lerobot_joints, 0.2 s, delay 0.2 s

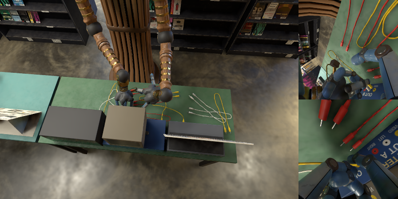R joints -34 11 -3 77 -22 -61 42, 669 85 842, 56 2 -83, 83 2 56, 0, tips 0 16 156, 10 0 179, 0 -24 111, -11 0 179. L joints 38 19 -36 78 45 -116 -94, 549 216 917, -36 -53 -77, 4 81 -58, 25, tips 0 23 162, 146 0 158, 0 -22 163, -146 0 158. Torso joints 589. Base. Camera 1104 346 2061, -41 -7 -91, -11 99 -3
{"right_j1.pos": -34.4, "right_j2.pos": 10.6, "right_j3.pos": -3.0, "right_j4.pos": 77.3, "right_j5.pos": -21.7, "right_j6.pos": -60.5, "right_j7.pos": 42.3, "right_grip.pos": 0, "right_thumb_x.pos": 0.0, "right_thumb_y.pos": 16.0, "right_thumb_z.pos": 155.9, "right_index_x.pos": 9.7, "right_index_y.pos": 0.3, "right_index_z.pos": 178.6, "right_middle_x.pos": -0.1, "right_middle_y.pos": -23.8, "right_middle_z.pos": 111.2, "right_ring_x.pos": -11.0, "right_ring_y.pos": 0.1, "right_ring_z.pos": 178.8, "left_j1.pos": 38.0, "left_j2.pos": 18.9, "left_j3.pos": -35.5, "left_j4.pos": 77.6, "left_j5.pos": 45.0, "left_j6.pos": -115.6, "left_j7.pos": -93.7, "left_grip.pos": 13, "left_thumb_x.pos": 0.0, "left_thumb_y.pos": 22.5, "left_thumb_z.pos": 162.4, "left_index_x.pos": 145.6, "left_index_y.pos": -0.1, "left_index_z.pos": 158.0, "left_middle_x.pos": 0.2, "left_middle_y.pos": -22.2, "left_middle_z.pos": 162.6, "left_ring_x.pos": -145.9, "left_ring_y.pos": 0.0, "left_ring_z.pos": 157.6, "t1.pos": 589.2, "forward.pos": 0.0, "left.pos": 0.0, "turn_left.pos": 0.0}

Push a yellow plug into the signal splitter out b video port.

{"right_j1.pos": -34.4, "right_j2.pos": 10.9, "right_j3.pos": -3.0, "right_j4.pos": 76.8, "right_j5.pos": -21.7, "right_j6.pos": -60.4, "right_j7.pos": 42.3, "right_grip.pos": 0, "right_thumb_x.pos": 0.0, "right_thumb_y.pos": 18.7, "right_thumb_z.pos": 153.3, "right_index_x.pos": -6.0, "right_index_y.pos": 0.0, "right_index_z.pos": 168.9, "right_middle_x.pos": -0.1, "right_middle_y.pos": -25.7, "right_middle_z.pos": 113.1, "right_ring_x.pos": 5.0, "right_ring_y.pos": 0.9, "right_ring_z.pos": 169.0, "left_j1.pos": 38.0, "left_j2.pos": 18.9, "left_j3.pos": -35.5, "left_j4.pos": 77.6, "left_j5.pos": 45.0, "left_j6.pos": -115.6, "left_j7.pos": -93.7, "left_grip.pos": 13, "left_thumb_x.pos": 0.0, "left_thumb_y.pos": 22.6, "left_thumb_z.pos": 162.4, "left_index_x.pos": 144.8, "left_index_y.pos": -0.1, "left_index_z.pos": 157.9, "left_middle_x.pos": 0.2, "left_middle_y.pos": -22.1, "left_middle_z.pos": 162.5, "left_ring_x.pos": -145.6, "left_ring_y.pos": 0.0, "left_ring_z.pos": 157.9, "t1.pos": 589.2, "forward.pos": 0.0, "left.pos": 0.0, "turn_left.pos": 0.0}
